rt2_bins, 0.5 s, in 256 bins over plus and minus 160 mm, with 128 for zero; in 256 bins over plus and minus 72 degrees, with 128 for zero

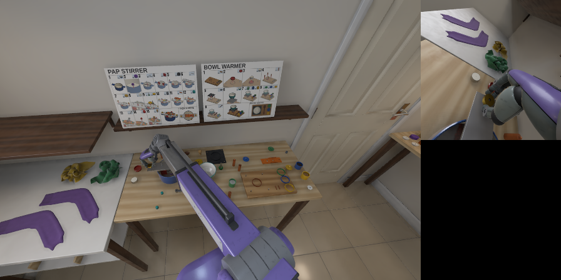R 734 208 109, -2 0 -100, 51 86 -1, 21, tips 14 30 122, 24 66 123, 6 66 123, -8 31 76, -18 32 68. Base. Camera 31 136 892, 66 -31 -69, -43 -90 0

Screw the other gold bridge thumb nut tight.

0 128 128 128 127 127 34 241 128 133 126 128 123 127 128 124 126 128 127 124 129 127 123 128 128 128
